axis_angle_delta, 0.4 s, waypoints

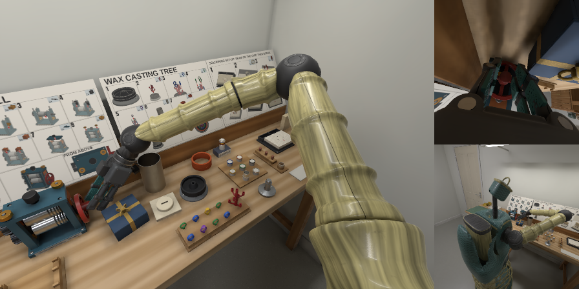R 665 118 59, -12 69 -72, -99 -16 1, 31. Base. Head -26 35. Camera 129 -39 567, 73 -35 -58, -44 -90 0

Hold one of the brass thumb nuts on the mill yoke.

position: 0.0 -0.5 4.9; rotation: -0.83 -0.35 0.43 2.2; gripper: 3.6
head: 0.1 0.0
